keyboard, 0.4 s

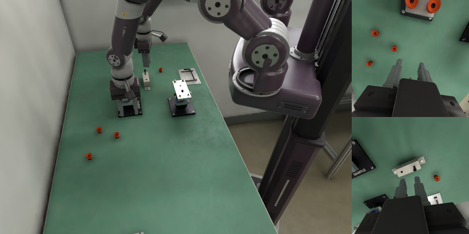R -138 625 1039, 1 100 0, 3 0 100, 22. L -171 607 685, 0 100 0, 98 0 19, 40. Base. Camera 1554, 0 68 73, 100 1 0

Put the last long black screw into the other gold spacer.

R> a11 f20 w11 q9 x2
